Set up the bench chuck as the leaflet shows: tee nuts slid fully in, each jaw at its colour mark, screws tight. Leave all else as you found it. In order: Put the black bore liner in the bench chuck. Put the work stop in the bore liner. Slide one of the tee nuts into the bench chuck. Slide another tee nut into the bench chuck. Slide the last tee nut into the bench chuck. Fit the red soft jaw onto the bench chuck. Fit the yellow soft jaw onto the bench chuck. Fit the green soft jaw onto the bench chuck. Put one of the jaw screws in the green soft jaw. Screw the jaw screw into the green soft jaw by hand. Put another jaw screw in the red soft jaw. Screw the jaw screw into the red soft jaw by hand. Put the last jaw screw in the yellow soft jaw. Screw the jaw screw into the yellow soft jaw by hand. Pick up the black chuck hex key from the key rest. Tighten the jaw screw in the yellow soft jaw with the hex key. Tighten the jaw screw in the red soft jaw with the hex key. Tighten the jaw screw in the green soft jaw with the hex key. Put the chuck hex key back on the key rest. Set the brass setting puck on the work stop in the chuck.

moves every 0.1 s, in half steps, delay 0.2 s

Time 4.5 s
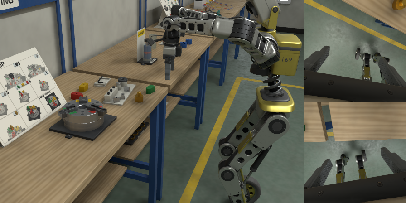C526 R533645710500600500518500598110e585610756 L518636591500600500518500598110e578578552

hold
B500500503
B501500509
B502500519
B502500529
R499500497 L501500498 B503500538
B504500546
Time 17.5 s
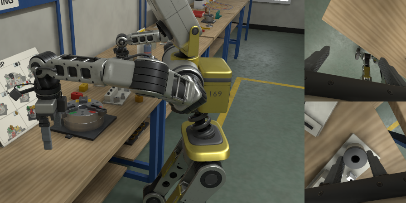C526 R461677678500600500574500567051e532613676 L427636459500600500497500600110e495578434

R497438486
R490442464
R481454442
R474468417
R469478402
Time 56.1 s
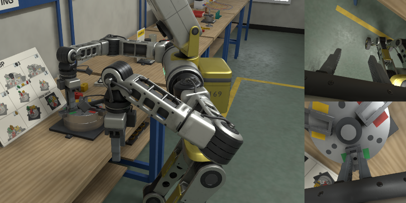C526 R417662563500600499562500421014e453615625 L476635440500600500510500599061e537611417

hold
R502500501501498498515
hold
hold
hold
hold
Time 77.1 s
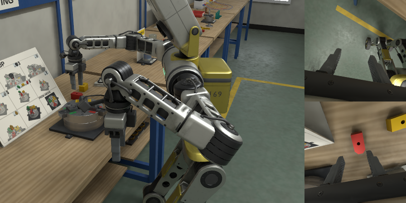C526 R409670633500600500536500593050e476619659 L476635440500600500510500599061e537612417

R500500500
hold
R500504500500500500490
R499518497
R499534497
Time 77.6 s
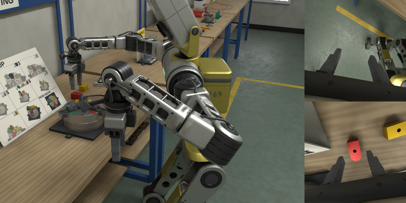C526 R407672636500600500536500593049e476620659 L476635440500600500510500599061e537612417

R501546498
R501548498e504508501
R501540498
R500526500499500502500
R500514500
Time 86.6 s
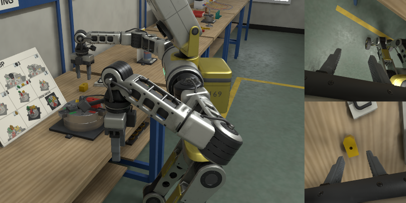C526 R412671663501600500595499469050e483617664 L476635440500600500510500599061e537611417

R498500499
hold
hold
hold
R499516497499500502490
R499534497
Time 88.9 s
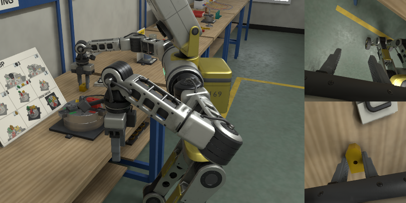C526 R411683665500600500596500473030e483622663 L476635440500600500510500599061e537611417

R504430476502524501500
R506442458503542502500
R510458439503560502500
R511468426502572501500
R514474422503576499500e492488497
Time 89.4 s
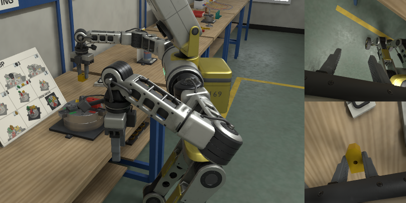C526 R411667660499600501590502456030e484617665 L476635440500600500510500599061e537611417

R513476420504578501500
R513476420504580501500
R515476421503580499500
R515474421504578498500
R515474421504578498500
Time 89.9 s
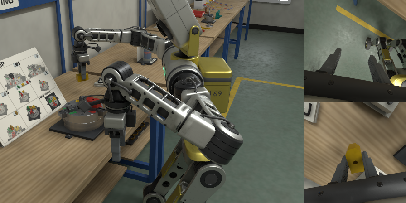C526 R415660639500600506541505409030e481614663 L476635440500600500510500599061e537611417

R515476421504580498500
R515476421502580497500e465480467
R515474421502578497500e467468466
R516474419503578495500e472464467
R516480419502580494500e473466465
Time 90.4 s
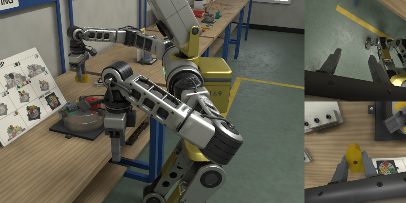C526 R418653618506600507470508405030e472612656 L476635440500600500510500599061e537611417

R514484418501580496500e472472462
R512490417501578496500
R513498420501574496500
R511514433498564496500
R509526451498550496500
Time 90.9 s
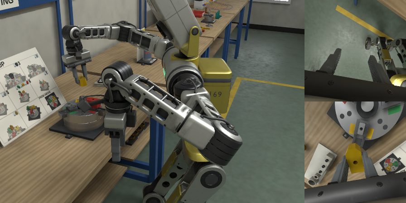C526 R422648596514599501415512449030e465604646 L476635440500600500510500599061e537612417

R505534472498528499500
R501532488500512500500
R501520498
hold
hold
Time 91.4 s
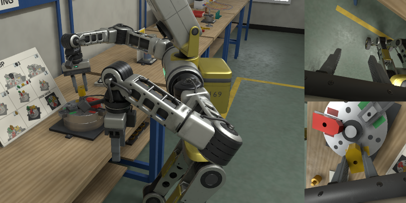C526 R424655584515599495402514484030e462607642 L476635440500600500510500599061e537612417

hold
R499506502
R497512501499500502500
R500510500
R501506498
R505504496
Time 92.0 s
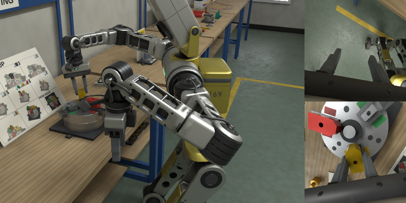C526 R424657584515599495402514485030e462608643 L476635440500600500510500599061e537612417

R508504496
R508504496
R504500498499500504500
R501500498504500512500
R501502498506500516500
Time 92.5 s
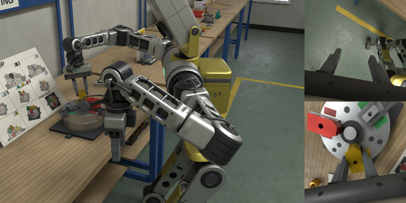C526 R425658584514599494402513485030e462608643 L476635440500600500510500599061e537612417

R500504500506500516500
R498508499506500513500
R498506499503500509500
hold
hold
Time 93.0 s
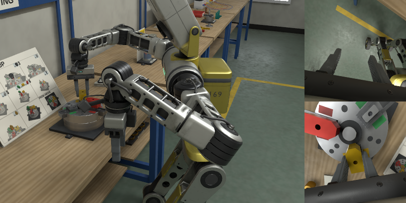C526 R425659584501600499401501485030e463607645 L476635440500600500510500599061e537612417

R500500500498500499516
hold
R498500499500500500500
hold
R500500500
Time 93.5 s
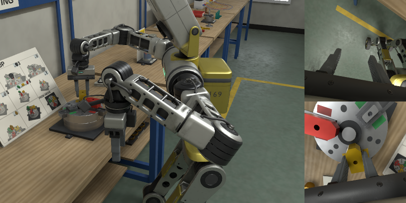C526 R425659583500600499401500485030e463607645 L476635440500600500510500599061e537612417

hold
hold
hold
R500486500
R502470504
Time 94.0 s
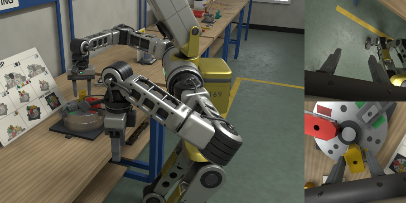C526 R425659583500600499401500485046e463607645 L476635440500600500510500599061e537612417

R513462513500504500500
R525464527500508500504
R544476546500512500500
R559492563500516500500
R565506572501518498500
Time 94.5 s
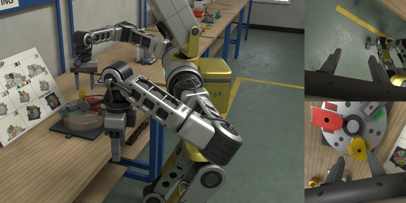C526 R429651588499600499401499489050e466604648 L476635440500600500510500599061e537612417

R568512575501520498500
R568518575500520500500
R568522575500518500500
R569522573501518498500
R569522573501520498500
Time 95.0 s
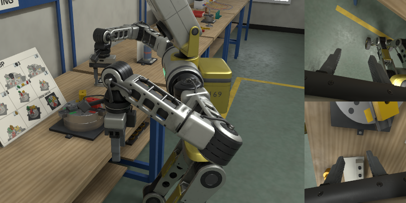C526 R447654607499600500400499507050e485608665 L476635440500600500510500599061e537612417

R568522575501520498500
R568522575500520500500
R568522575500518500500
R569522573501518498500
R568522575501520498500e623528489
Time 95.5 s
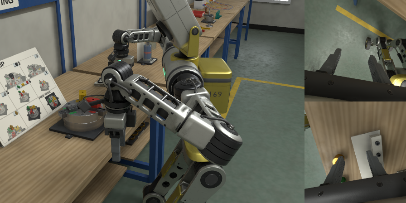C526 R465660627499600500403499525050e514614676 L476635440500600500510500599061e537612417

R568522575501520498500e623530479
R569522573500518500500e617526465
R569522573500518500500e611520457
R566522573500520500500e600516451
R562522568501518498500e584508453
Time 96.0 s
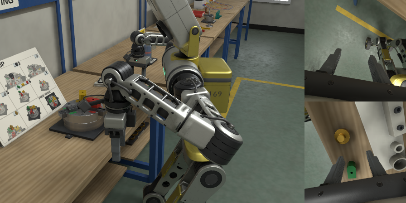C526 R484666647499600500409499541050e549621672 L476635440500600500510500599061e537611417

R551520556501514498500e560504461
R538516540501510498500e539504471
R520510521500506500500
hold
hold
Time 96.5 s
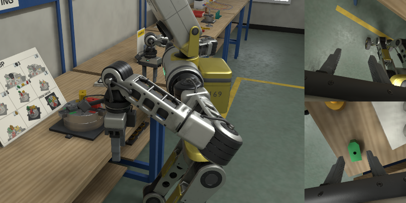C526 R498671661500600500415500553050e569624660 L476635440500600500510500599061e537611417

hold
R500500500
hold
R500510500501500498490
R500526500501502498500
R501540498
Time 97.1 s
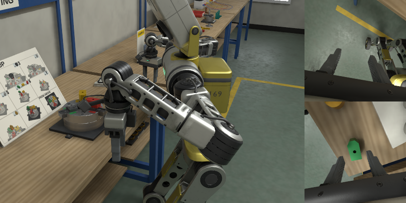C526 R498671662499600500415500553050e570624659 L476635440500600500510500599061e537611417

R501548498
R501544498e501506498
R500532500e501510498
R500520500
hold
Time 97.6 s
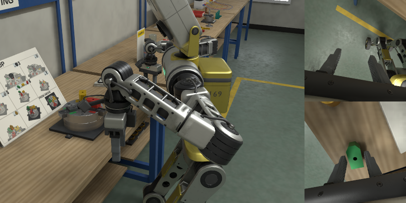C526 R498682661500600500416500554040e570624660 L476635440500600500510500599061e537611417

hold
hold
R500500500500500500460
hold
hold
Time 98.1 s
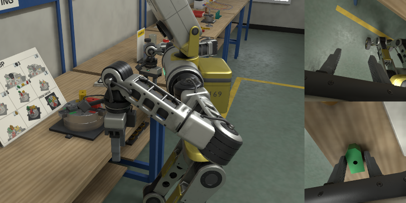C526 R498684661500600500416500554040e570625659 L476635440500600500510500599061e537611417

hold
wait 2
R500484500
R500466500
R499446497500498500500
R494434491498494499500e490500508
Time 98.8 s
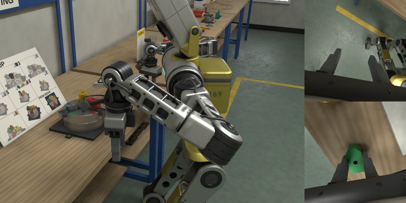C526 R498682661500600500416500554030e570624659 L476635440500600500510500599061e537611417

R480434477498480499500e471492522
R466442458498466499500e458470534
R450458438499450497500
R440470424498440496500
R435476420497436498500
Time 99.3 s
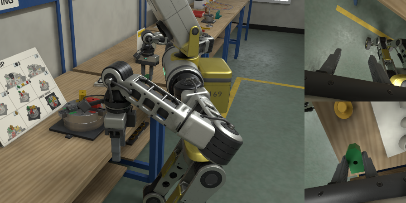C526 R493666655501600500407501537030e565621663 L476635440500600500510500599061e537611417

R436476419497434498500
R435476418498434496500
R435476418498434496500
R435476418498434496500
R436476419498434496500
